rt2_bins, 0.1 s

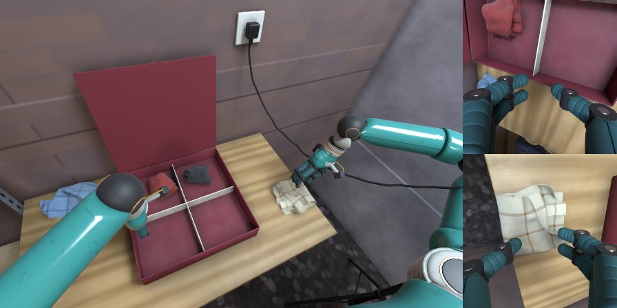R 467 -287 830, 4 30 -95, 14 94 31, 46, tips 0 -32 145, 12 31 147, -12 31 147. L 570 225 889, 33 1 -94, -94 -3 -33, 28, tips 0 23 145, 12 -22 147, -12 -22 147. Base. Camera 252 191 1447, 53 -39 -75, -51 -85 8

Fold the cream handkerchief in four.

0 127 122 124 139 126 129 149 128 127 128 128 129 128 128 129 128 134 135 128 128 127 129 198 128 128 128 128 128 128 128 128 128 128 128 128
